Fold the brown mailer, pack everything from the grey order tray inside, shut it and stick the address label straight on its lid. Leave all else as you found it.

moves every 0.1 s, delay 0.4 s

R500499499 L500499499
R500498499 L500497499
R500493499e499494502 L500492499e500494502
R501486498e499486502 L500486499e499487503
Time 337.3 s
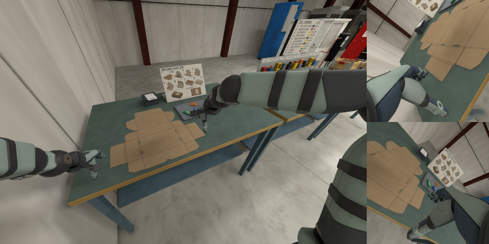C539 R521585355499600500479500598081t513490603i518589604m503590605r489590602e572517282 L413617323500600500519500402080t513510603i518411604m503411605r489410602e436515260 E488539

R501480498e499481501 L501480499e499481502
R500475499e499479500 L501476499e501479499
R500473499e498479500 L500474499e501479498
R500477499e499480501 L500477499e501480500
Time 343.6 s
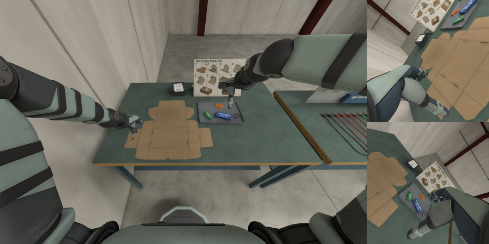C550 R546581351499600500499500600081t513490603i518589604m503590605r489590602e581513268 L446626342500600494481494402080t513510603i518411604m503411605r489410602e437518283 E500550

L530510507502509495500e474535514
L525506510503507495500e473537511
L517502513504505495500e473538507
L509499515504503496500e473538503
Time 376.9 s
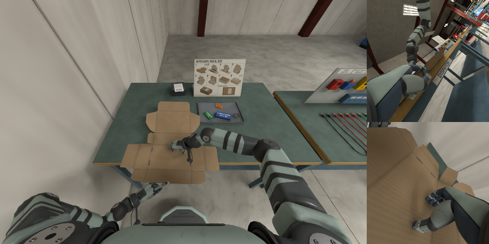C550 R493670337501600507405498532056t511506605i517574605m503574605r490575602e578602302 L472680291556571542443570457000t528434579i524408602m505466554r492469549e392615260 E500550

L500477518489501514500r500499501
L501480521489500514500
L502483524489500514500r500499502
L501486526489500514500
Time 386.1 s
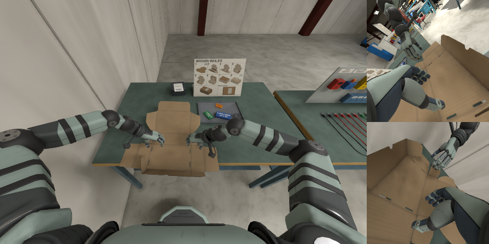C550 R521648336499600507409496540057t513505605i518574605m503575606r490575602e603589290 L465645333502600495401501488061t512498605i518426605m503424605r490423602e396570288 E500550

R546503514501509506500 L500502499
R532502510500507504500 L499515499
R512501503500503502500 L499533499
L498543498e507525507
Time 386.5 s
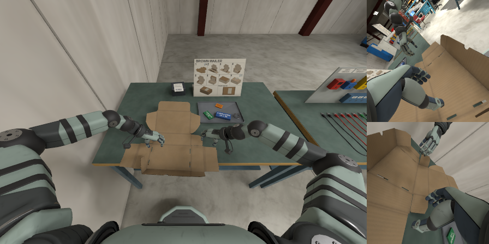C550 R539649342491599509415488551057t513505605i518574605m503575606r490575602e611590281 L465646333502600495401501488057t513496605i518426605m503426605r490424602e396570288 E500550

L498542499
L499533499
L500521498
L500515498
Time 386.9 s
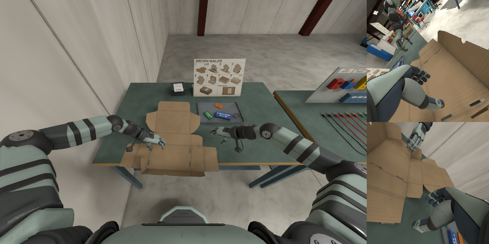C550 R550650346486599510420483557057t513505605i518574605m503575606r490575602e616589274 L465656333502600495401501488058t513496605i518425605m503425605r490425602e397573290 E500550

L500514498500500501500
L499511499t500501500
Lt500493500i500504500m500500501
Lt500486500i500507500m500502501
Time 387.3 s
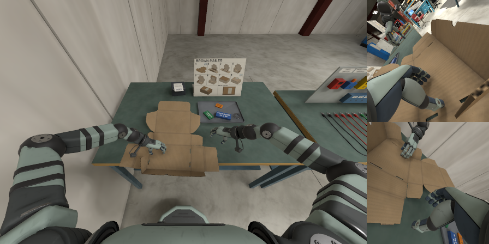C550 R550650346486599510420483557057t513505605i518574605m503575606r490575602e616589274 L465668333502600495401502488058t513496605i518425605m503425605r490425602e400581292 E500550

Lt500480500i500510500m500503501
Lt500482500i500507500m499502501
Lt499486500i500503500m499501501
L497511497t499490500i500498500m499500501
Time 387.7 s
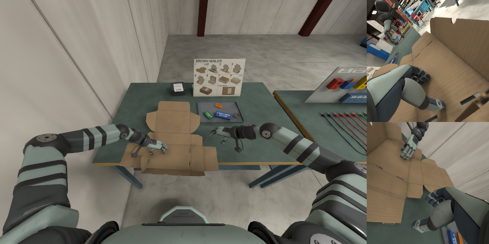C550 R550650346486599510420483557057t513505605i518574605m503575606r490575602e616589275 L466669334502600496401501488059t514499604i518427605m504428604r490425602e401582294 E500550

R498500502 Lt499493500i500497500
Lt499494500i500496500m499500501
Lt499495500m499499501
Lt499496500i500496500
hold
